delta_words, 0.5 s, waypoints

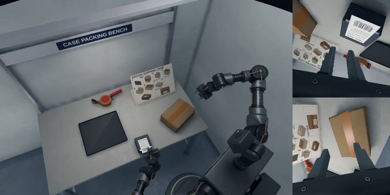R 421 1276 871, -25 93 27, 63 37 -68, 50. L 56 1469 520, -7 64 76, -93 23 -28, 24. Base. Camera 1649, 1 83 55, 100 -2 0

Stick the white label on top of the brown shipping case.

R right 0 L down 6 near 32 tipaway 6 ccw 25 tipright 24
